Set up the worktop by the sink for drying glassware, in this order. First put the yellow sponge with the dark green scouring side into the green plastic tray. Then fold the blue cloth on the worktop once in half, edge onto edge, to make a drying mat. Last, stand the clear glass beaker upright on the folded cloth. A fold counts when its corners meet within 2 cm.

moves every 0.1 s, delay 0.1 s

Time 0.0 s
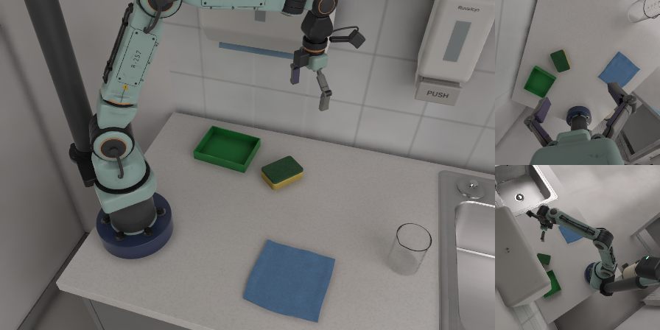C544 R532629437500600500546500411092e467568422

hold
R499506502501500498500
R497517505503499496500
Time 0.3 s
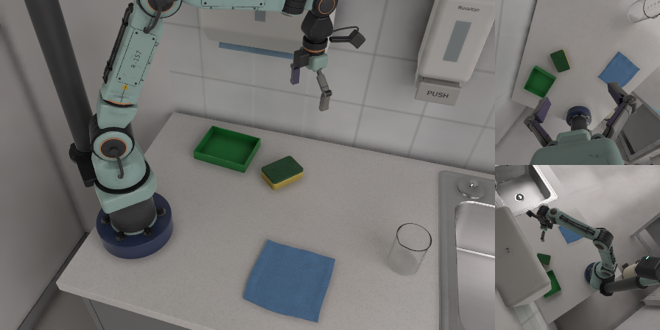C544 R532630437501600500546500411092e466568422

R494533511505499491500
R492549516508499487500
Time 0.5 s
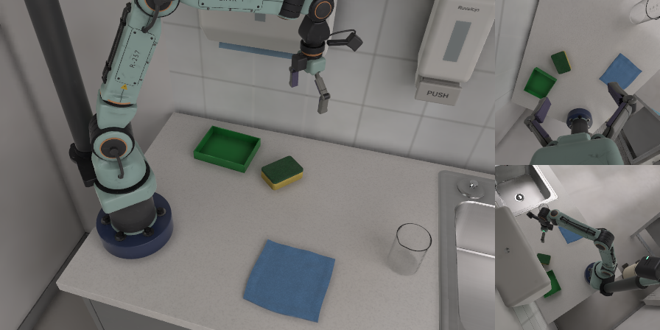C544 R531636439507600504547500412092e465568421

R490561520509498483500
R489567521511498482500
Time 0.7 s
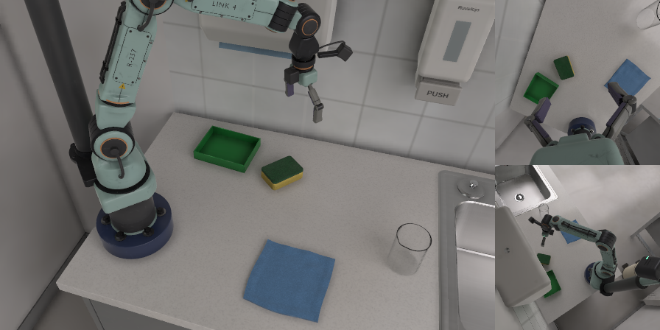C544 R530644442514599508547500412092e463567421

R488568522511498481500
R488568522511498481500
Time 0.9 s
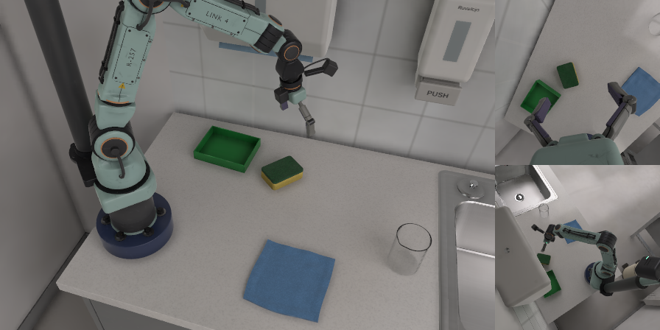C544 R528656446525596514549501413092e464567422

R488568522511498481500
R488567520511498482500
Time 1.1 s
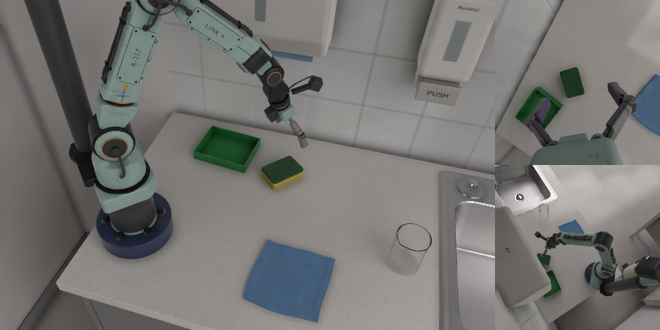C544 R526668450536591521550500413092e468570425

R490558516509499484500
R492545512507499487500
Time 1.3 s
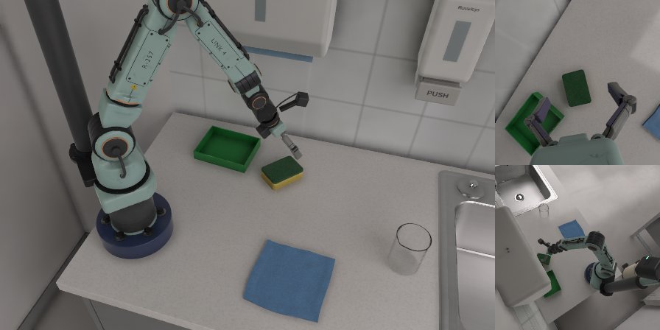C544 R524680453544586526551500414092e476575429

R496528507505499492500
R498514503
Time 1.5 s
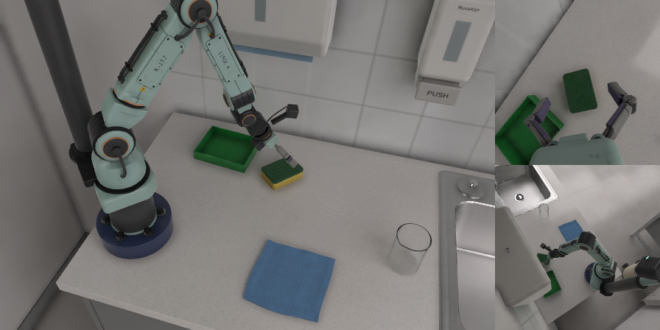C544 R523686455549582529551500414092e481579431

hold
hold
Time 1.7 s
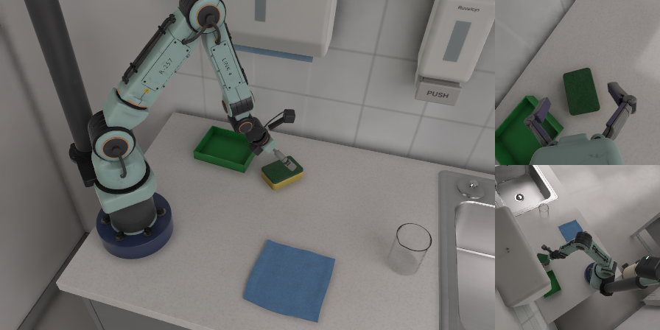C544 R523687455550581530551500414092e482580432

R500501500
R500509500
R501518500
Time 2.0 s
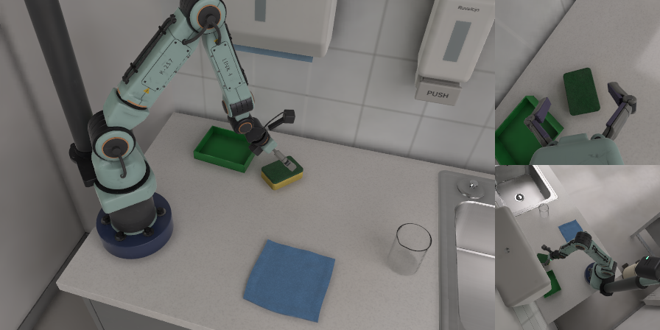C544 R523687455550581530551500414092e483581432

R501527500
R501531500500501499492
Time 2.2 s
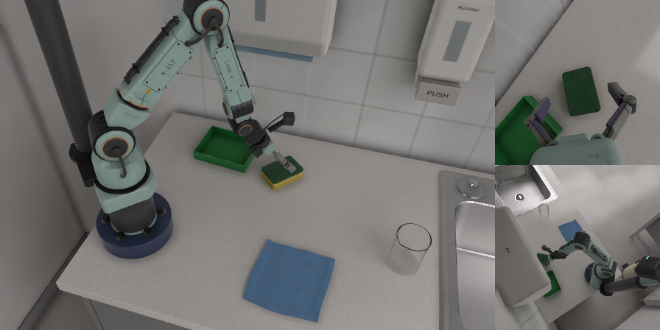C544 R523691455550581530552500414092e486585433

R500530500
R499525500
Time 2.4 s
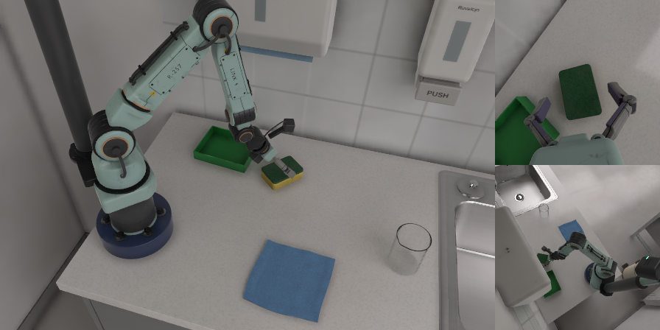C544 R523696455550581530551500414092e490590435

R500515500
hold
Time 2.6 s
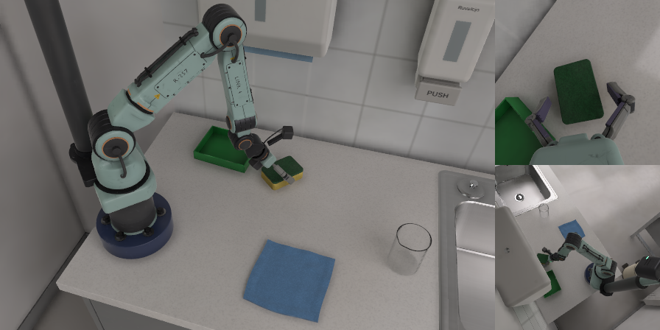C544 R523700455551581530551500414084e492593436

hold
R500500500500500500463
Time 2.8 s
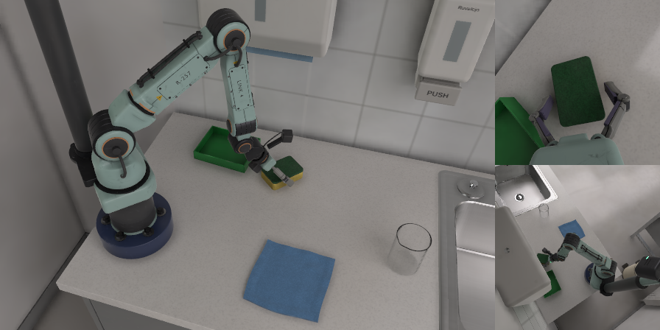C544 R523701455551581530551500414084e492593436

hold
hold
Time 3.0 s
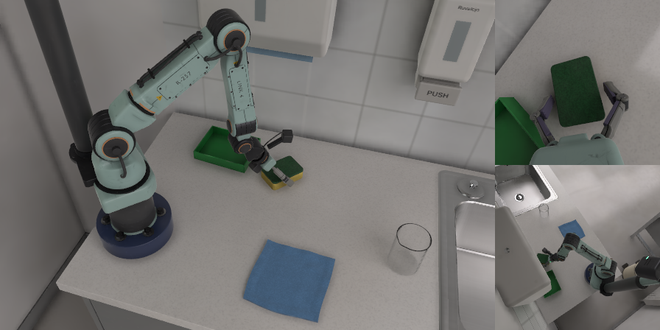C544 R523701455551581530551500414070e492593436

hold
hold
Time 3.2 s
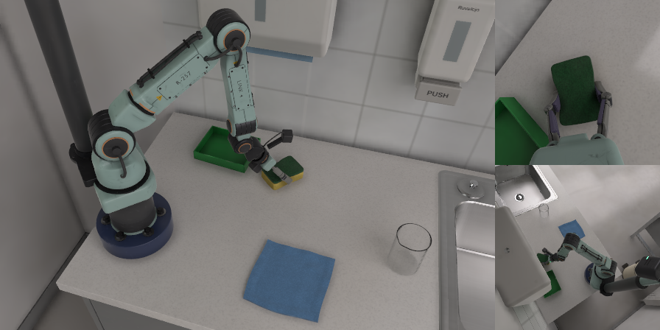C544 R523701455551581530551500414050e492593436

hold
R500501500500500501497
hold
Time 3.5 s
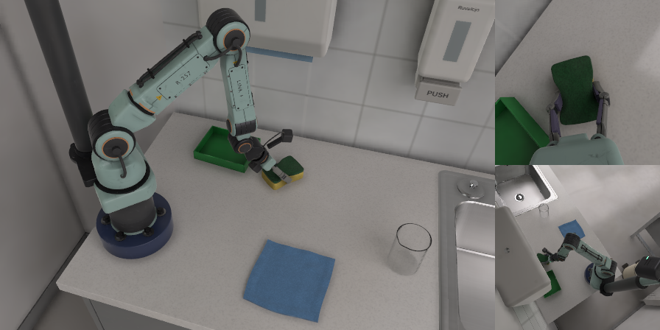C544 R523701455551581530551500414049e492593436

hold
hold
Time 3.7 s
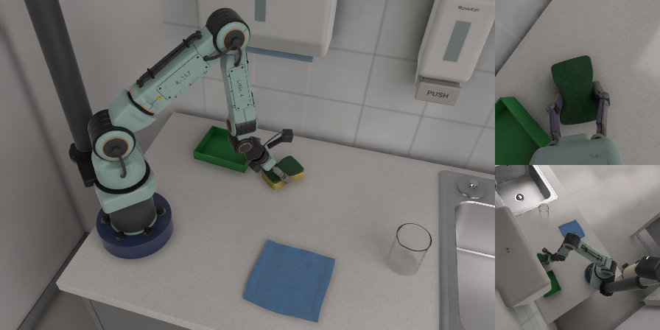C544 R523701455550581530551500414049e492593436

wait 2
R498491502500502500500
R495480504500506500500
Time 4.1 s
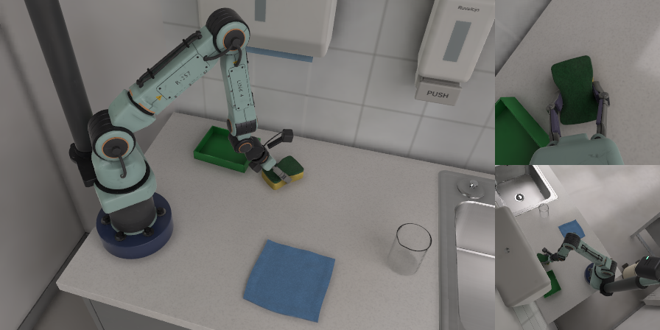C544 R523701455550581530551500414049e492592436

R485465511500513500500
R475457518499520500500
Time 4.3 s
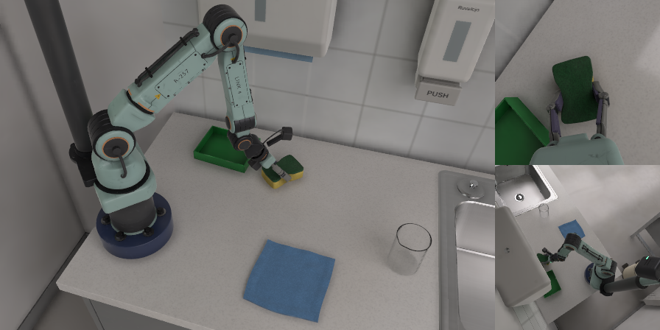C544 R522697455552581528547500412048e487587438

R463457527499525500500
R455463532499528500500
